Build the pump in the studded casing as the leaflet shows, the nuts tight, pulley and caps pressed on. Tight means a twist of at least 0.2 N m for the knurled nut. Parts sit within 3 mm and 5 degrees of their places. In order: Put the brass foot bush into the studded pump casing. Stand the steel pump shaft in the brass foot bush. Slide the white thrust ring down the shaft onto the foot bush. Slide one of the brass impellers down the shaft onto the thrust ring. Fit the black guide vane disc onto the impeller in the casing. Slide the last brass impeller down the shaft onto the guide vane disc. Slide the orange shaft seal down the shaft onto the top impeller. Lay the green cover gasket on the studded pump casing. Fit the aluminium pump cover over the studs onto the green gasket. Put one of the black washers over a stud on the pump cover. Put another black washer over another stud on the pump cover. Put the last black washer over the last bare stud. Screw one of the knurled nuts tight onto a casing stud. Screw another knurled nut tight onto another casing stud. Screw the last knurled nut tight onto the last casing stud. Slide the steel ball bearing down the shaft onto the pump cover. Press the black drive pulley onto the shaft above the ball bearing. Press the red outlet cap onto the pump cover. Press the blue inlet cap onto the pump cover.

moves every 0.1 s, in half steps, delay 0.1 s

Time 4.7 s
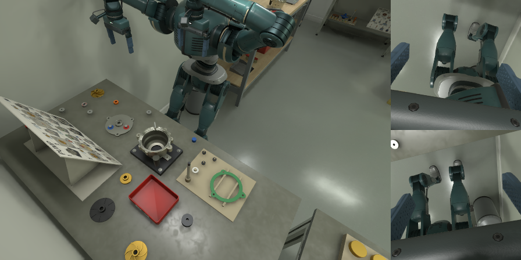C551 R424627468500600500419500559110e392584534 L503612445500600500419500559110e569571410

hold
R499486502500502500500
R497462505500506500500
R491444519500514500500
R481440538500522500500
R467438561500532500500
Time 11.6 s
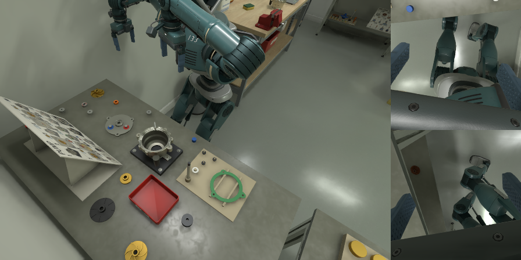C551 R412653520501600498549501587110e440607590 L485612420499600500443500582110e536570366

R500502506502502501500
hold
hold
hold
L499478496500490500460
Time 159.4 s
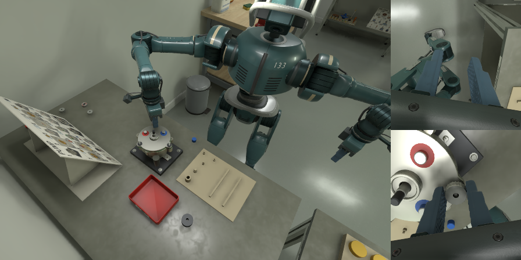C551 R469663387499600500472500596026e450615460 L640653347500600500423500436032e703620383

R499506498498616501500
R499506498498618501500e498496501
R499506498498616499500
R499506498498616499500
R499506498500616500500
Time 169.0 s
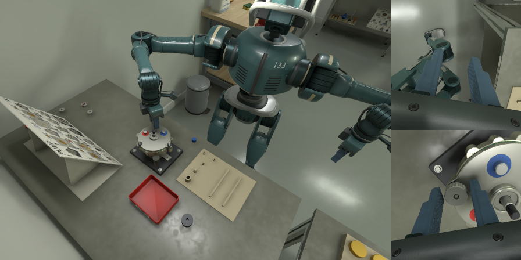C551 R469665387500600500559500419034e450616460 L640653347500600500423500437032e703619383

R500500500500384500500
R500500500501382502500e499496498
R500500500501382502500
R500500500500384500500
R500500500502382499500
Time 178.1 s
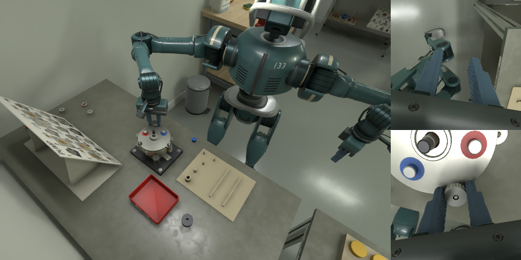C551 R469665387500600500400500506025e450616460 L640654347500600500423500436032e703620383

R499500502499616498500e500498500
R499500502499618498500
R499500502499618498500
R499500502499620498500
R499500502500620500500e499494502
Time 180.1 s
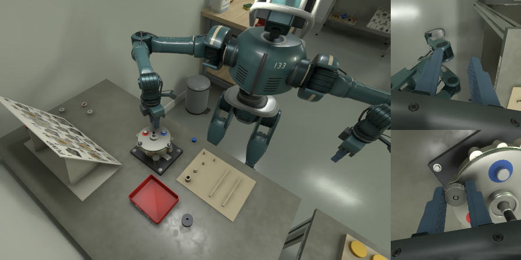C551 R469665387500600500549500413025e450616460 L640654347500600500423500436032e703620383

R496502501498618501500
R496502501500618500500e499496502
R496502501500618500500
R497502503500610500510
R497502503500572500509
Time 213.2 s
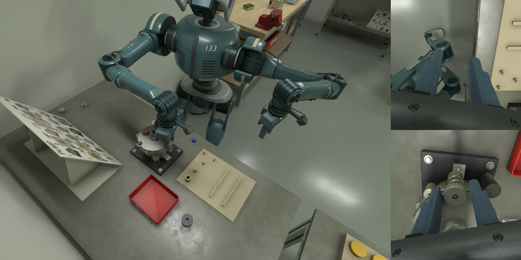C551 R486664363500600500471500404034e431616413 L578653370500600500423500436032e640619407

R500500500500452500500
R500500500500406500500
R500500500500384500500
R498500501500382500500
R500500500500384500500
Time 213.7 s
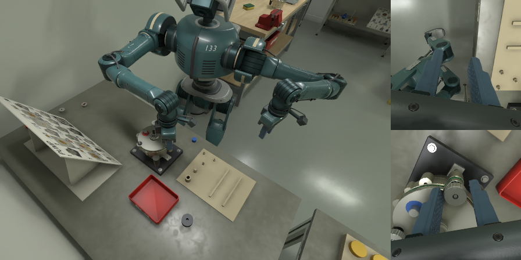C551 R486664363500600500535500406034e430615413 L578653370500600500423500436032e640619407

R500500500500384500500
R500500500500382500500
R500500500500384500500
R500500500500384500500
R500500500500382500500
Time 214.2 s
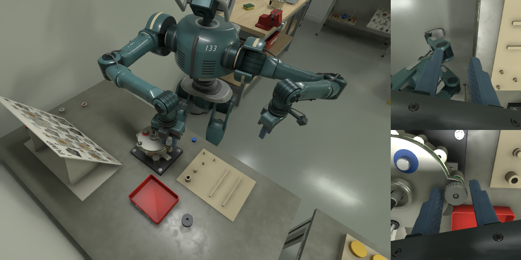C551 R486664363500600500599500485034e430615413 L578653370500600500423500436032e640619407

R500500500500384500500
R500500500500382500500
R500500500500382500500
R500500500500384500500
R500500500500382500500
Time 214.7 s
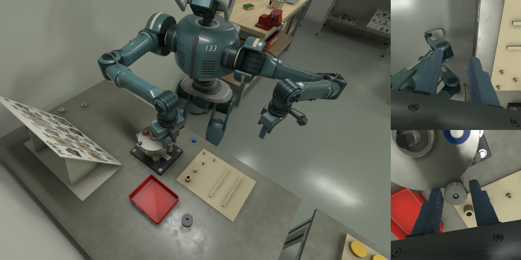C551 R486664363500600500570500572034e430614413 L578653370500600500423500436032e640619407

R500500500500384500500
R500500500500382500500
R500500500500384500500
R500500500500382500500
R500500500501384502500
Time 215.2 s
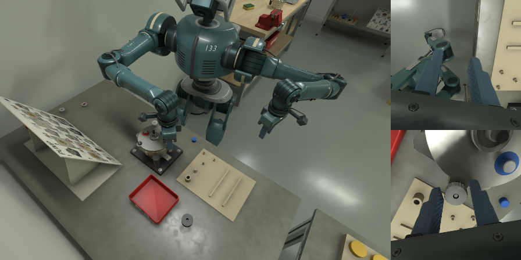C551 R486664363500600500471500596034e430614413 L578653370500600500423500436032e640619407

R500500500501384502500
R500500500500384500500
R500500500500382500500
R500500500500382500500
R500500500501382502500
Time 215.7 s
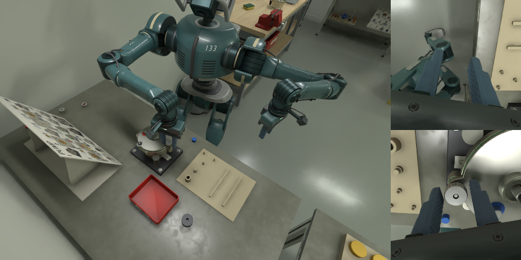C551 R486664363500600500401500511034e430614413 L578653370500600500423500436032e640619407

R500500500501392502466
R500500500501430502500
hold
R500500500500496500500
hold
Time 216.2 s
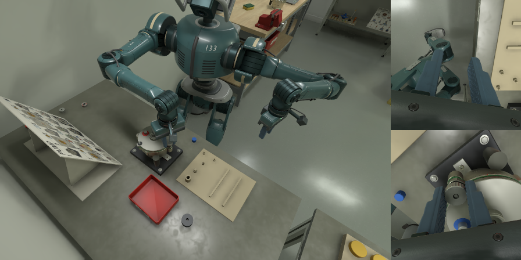C551 R486664363500600500413500450025e430614413 L578653370500600500423500436032e640619407

hold
R500500500500548500500
R500500500500594500500
R500500500500616500500
R500500500499618498500
R500500500499618498500
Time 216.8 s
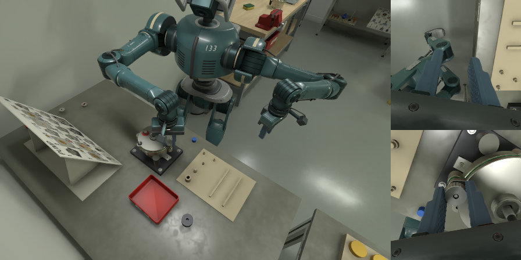C551 R486664363499600500400499502025e430614413 L578653370500600500423500436032e640619407

R500500500499616498500
R500502500499618498500
R500502500498618499500
R500502500498616499500
R500502500498616499500
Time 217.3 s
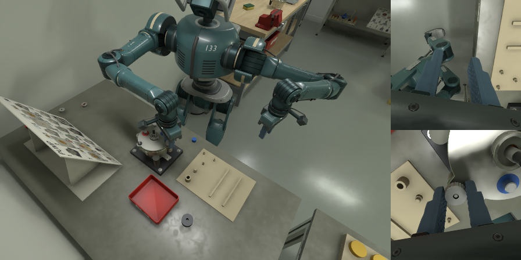C551 R485664363500600500462500593025e430614413 L578653370500600500423500436032e640619407

R500502500498618499500
R500502500498618499500
R500502500498618501500e499508498
R500502500500616500500
R499502498500618500500
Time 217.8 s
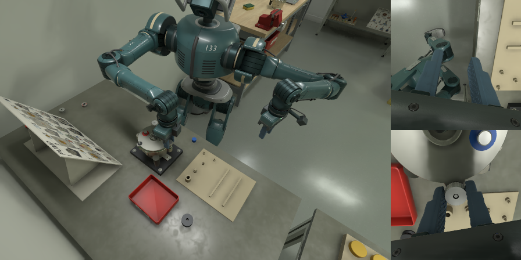C551 R486664363500600500554500584025e430614413 L578653370500600500423500436032e640619407

R499502498500618500500
R499502498498618501500
R499502498498618501500
R499502498498616501500
R499502498498618501500
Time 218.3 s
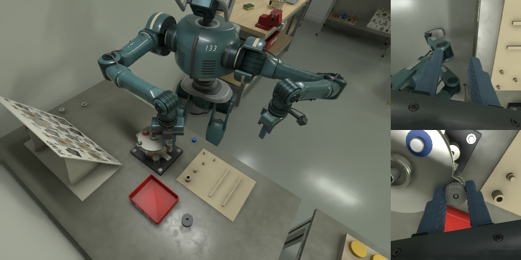C551 R486664363500600500600500494025e430615413 L578653370500600500423500436032e640619407

R499502498498620501500
R499502498498618501500
R499502498498616501500
R499502498498618501500
R499502498498616501500
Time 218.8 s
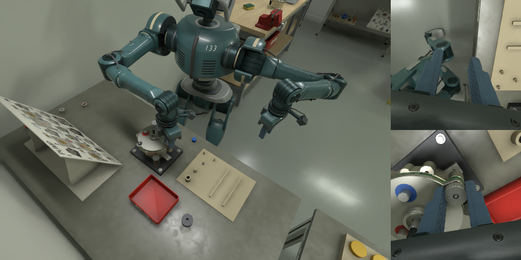C551 R486664363500600500543500410025e431615413 L578653370500600500423500436032e640619407

R499502498498610501510
R499502498498570501509
R500502500498528501500
R500500500
hold
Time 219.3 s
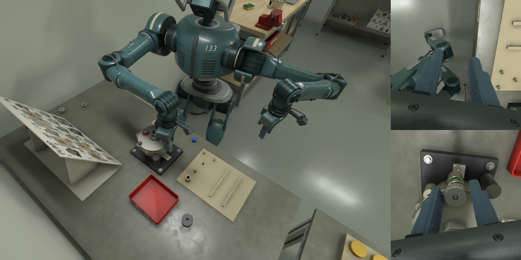C551 R486665363500600500471500404034e430616413 L578653370500600500423500436032e640619407

hold
R500500500500452500500
R500500500500406500500
R500500500500384500500
R500498500500382500500
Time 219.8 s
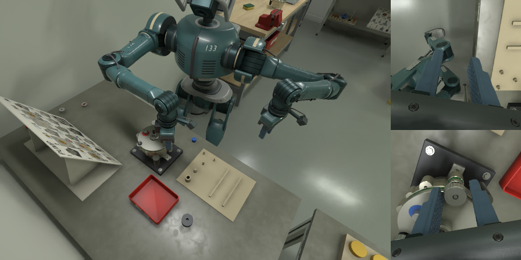C551 R486665363500600500524500403034e430615413 L578653370500600500423500436032e640619407

R500498500500382500500
R500500500500384500500
R500500500501382502500
R500500500501382502500
R500500500500382500500
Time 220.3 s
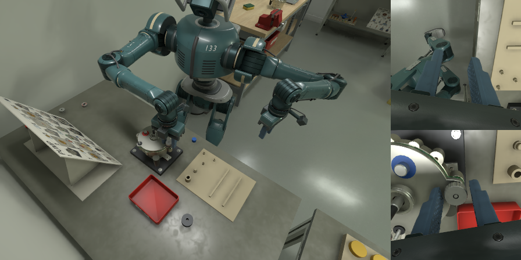C551 R486665363500600500593500464034e430615413 L578653370500600500423500436032e640619407

R500500500500384500500
R500500500500382500500
R500500500500382500500
R500500500500382500500
R500500500500384500500
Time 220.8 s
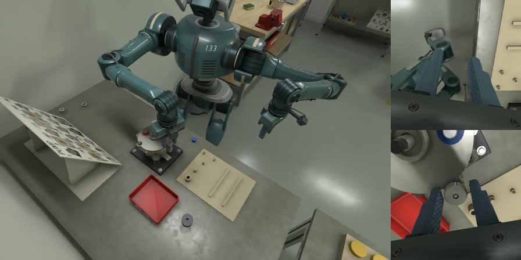C551 R486665363500600500577500564034e430614413 L578653370500600500423500436032e640619407

R500500500501382502500
R500500500501382502500
R500500500500384500500
R500500500500382500500
R500500500500382500500
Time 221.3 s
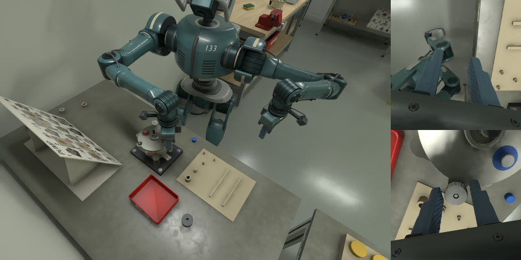C551 R486665363500600500471500596034e430614413 L578653370500600500423500436032e640619407

R500500500501384502500
R500500500501384502500
R500500500501384502500
R500502500502384499500
R500502500502382499500
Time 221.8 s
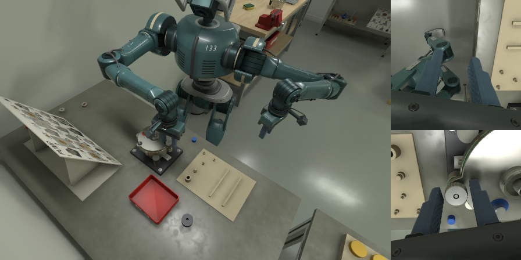C551 R486665363500600500402500522034e430614413 L578653370500600500423500436032e640619407

R500500500500382500500
R500500500500390500466
R500500500501430502500
R500500500501474502500
hold
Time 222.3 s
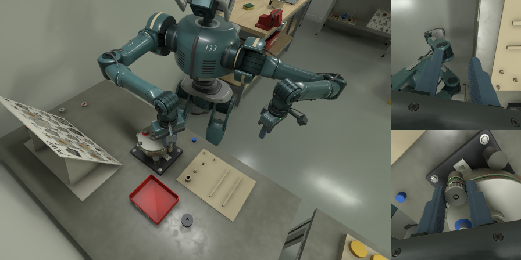C551 R486665363500600500413500451026e430614413 L578653370500600500423500436032e640619407

hold
hold
R500500500500548500500
R500500500500594500500
R500500500500616500500
R500500500500616500500
